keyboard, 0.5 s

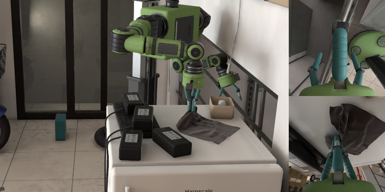R 201 596 1711, 0 100 0, 95 0 30, 4. L 480 737 2229, 37 88 -30, -63 0 -78, 102. Camera 1513, 1 31 95, 100 -3 0

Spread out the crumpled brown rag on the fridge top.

R> d13 f34 s11 x2
